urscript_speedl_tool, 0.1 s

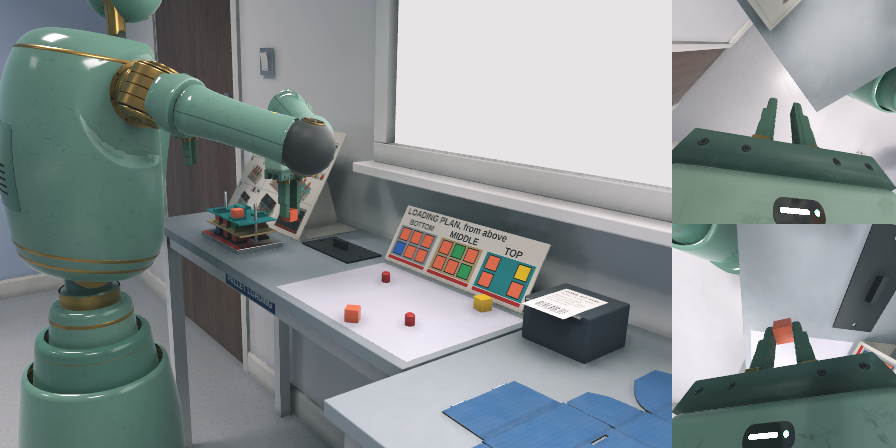R -98 306 1304, -2 100 0, 57 1 82, 24. L -430 285 1846, 1 100 0, -27 1 -96, 20. Base. Camera 441, 0 25 97, 100 0 0

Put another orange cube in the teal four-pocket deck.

speedl(in_tool([0.218, 0.078, -0.031, -0.01, -0.05, 0.25]), a=5) # right
rq_move(218) # right
speedl(in_tool([0.000, 0.000, 0.000, 0.00, 0.00, 0.00]), a=5) # left
rq_move(208) # left
set_base([0.000, 0.000, 0.00])
